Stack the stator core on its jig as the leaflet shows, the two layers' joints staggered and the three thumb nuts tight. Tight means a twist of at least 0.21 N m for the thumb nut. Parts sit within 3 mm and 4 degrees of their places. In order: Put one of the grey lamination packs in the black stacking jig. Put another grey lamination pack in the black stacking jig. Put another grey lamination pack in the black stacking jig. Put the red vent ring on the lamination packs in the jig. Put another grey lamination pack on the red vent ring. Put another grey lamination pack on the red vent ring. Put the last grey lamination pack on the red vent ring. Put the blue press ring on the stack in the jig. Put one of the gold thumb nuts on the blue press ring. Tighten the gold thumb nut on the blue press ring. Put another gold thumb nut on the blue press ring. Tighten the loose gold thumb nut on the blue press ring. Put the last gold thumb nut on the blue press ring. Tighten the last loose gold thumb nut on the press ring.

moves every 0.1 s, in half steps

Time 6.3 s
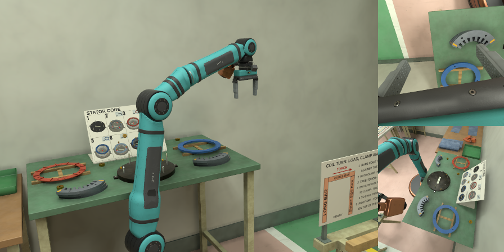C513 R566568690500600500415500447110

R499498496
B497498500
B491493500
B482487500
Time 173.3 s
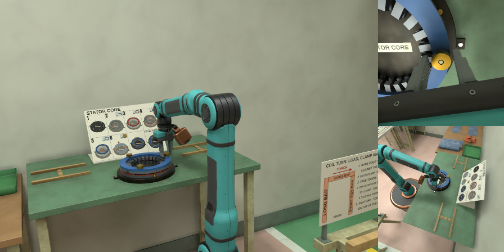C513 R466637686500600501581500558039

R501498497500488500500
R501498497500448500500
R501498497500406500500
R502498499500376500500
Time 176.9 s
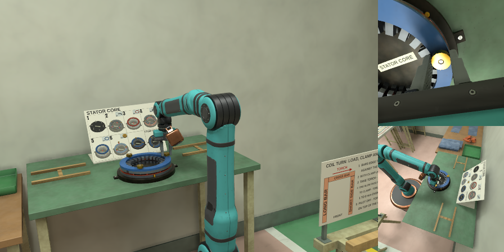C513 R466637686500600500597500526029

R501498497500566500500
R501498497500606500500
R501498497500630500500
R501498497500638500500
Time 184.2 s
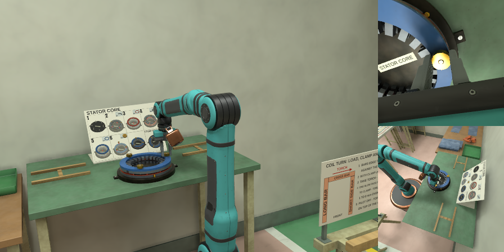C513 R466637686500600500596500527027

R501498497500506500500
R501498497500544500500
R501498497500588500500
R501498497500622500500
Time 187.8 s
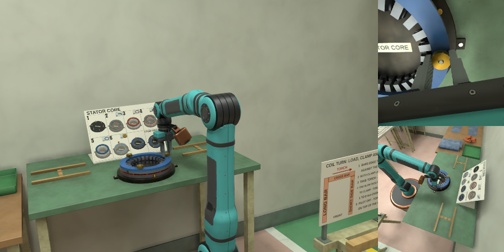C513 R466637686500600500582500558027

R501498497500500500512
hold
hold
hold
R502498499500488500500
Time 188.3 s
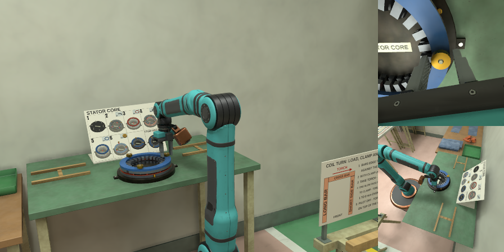C513 R466637686500600500582500558039

R502498499500450500500
R502498499500408500500
R499498498500376500500
R499498498500364500500
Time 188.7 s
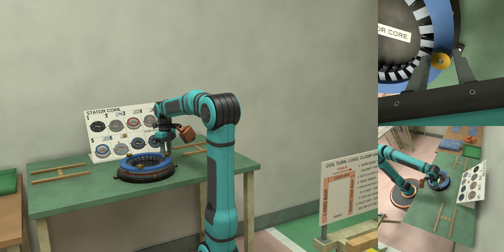C513 R466637686500600500552500586039

R499498498500360500500
R501498497500358500500
R501498497503358501500
R501498497503358501500
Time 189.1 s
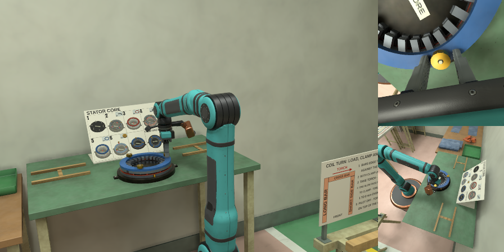C513 R466637686500600499473501596039

R501496497501360502500
R501496497500360500500
R502498499500360500500
R501498497501360502500
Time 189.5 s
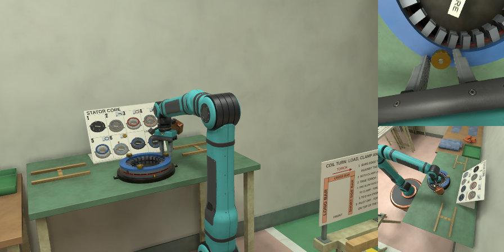C513 R466637686500600499412501547039

R501498497501360502500
R499498498501360502500
R500498500501358502500
R500498500500358500500
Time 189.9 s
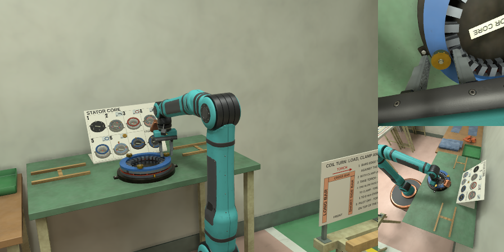C513 R466637686500600500405500469039

R502498499500358500500
R501498497500360500500
R501498497501360502500
R501498497501360502500
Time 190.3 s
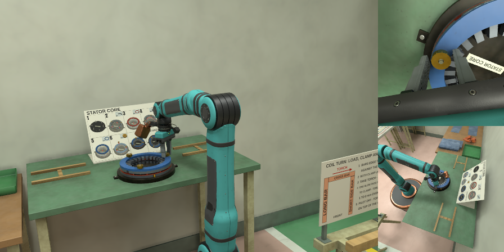C513 R466637686501600500457500410039

R501498497500360500500
R502498499500360500500
R500498500498360501500
R500498500498358501500
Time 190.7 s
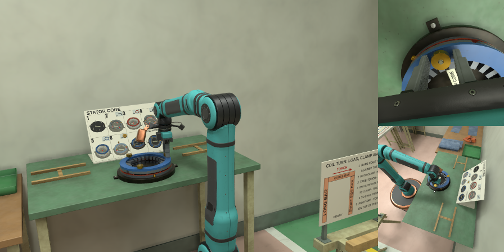C513 R466637686500600500536500407039

R499498498500358500500
R501498497500360500500
R501496497499362498500
R502496499499396498500
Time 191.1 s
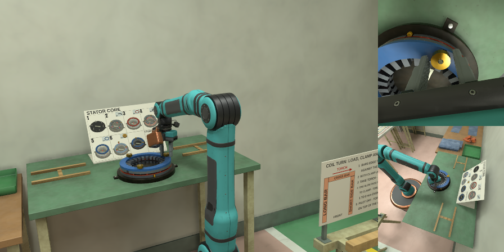C513 R466637686500600500592500462039

R500498500499440498461
R499498498500476500500
hold
R501498497
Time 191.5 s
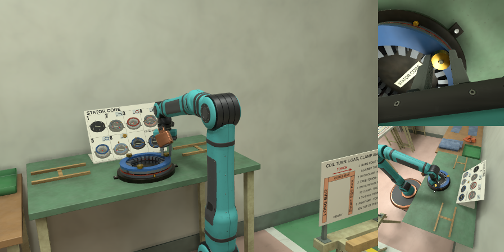C513 R466637686500600500599500488027

R501498497500504500500
R501498497500538500500
R501498497500582500500
R501498497500618500500
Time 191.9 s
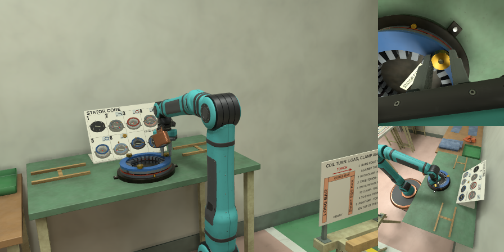C513 R466637686500600500595500470027

R501498497500634500500
R501498497500638500500
R501498497500640500500
R499498498500642500500
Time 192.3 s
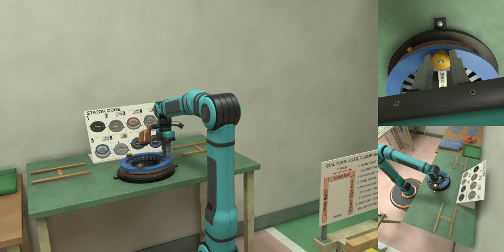C513 R466637686500600500547500412027

R499498498500642500500
R499498498500642500500
R499498498500642500500
R499498498500642500500
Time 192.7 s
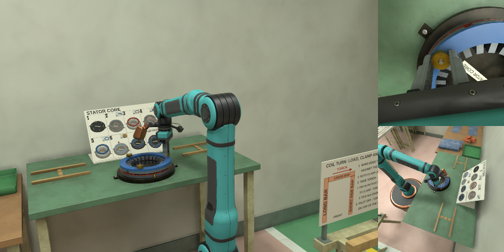C513 R466637686500600500468500405027

R499498498500640500500
R500498500500640500500
R500498500500640500500
R500498500500642500500
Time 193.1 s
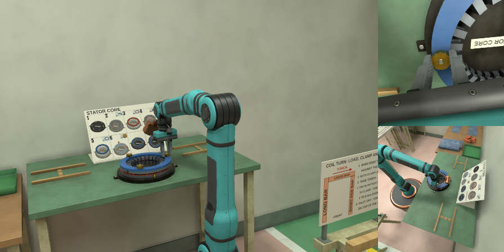C513 R466637686500600500409500458027

R500498500500642500500
R500498500500642500500
R500498500500642500500
R502498499500642500500
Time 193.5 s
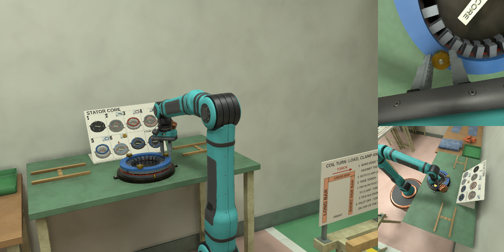C513 R466637686500600500407500538027

R502498499500642500500
R502498499500640500500
R502498499500640500500
R502498499500642500500
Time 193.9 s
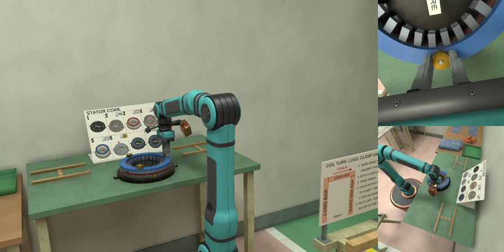C513 R466637686500600500463500593027

R502498499500642500500
R502498499500642500500
R502498499500640500500
R502498499500642500500
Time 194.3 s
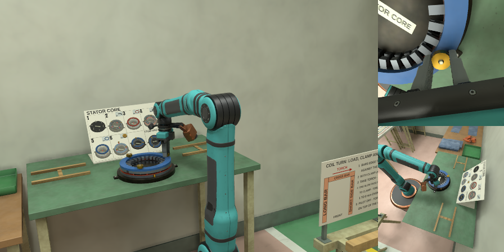C513 R466637686500600500542500591027

R502498499500618500500
R501498497500578500500
hold
hold
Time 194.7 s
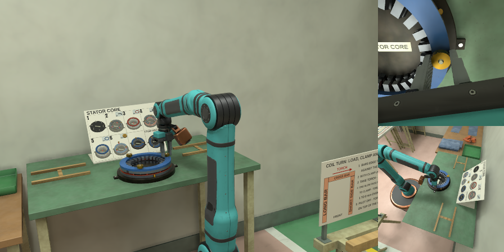C513 R466637686500600500581500558028

hold
hold
R502498499500502500521
hold
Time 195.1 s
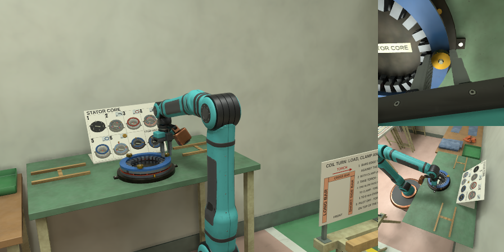C513 R466637686500600500582500557039

hold
hold
R499496498
R499486498
R501470497
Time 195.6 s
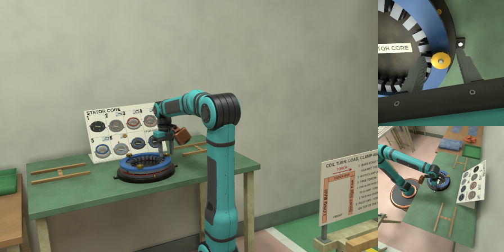C513 R466637686500600500582500557049

R503442497
R504416492
R509394478
R517388460
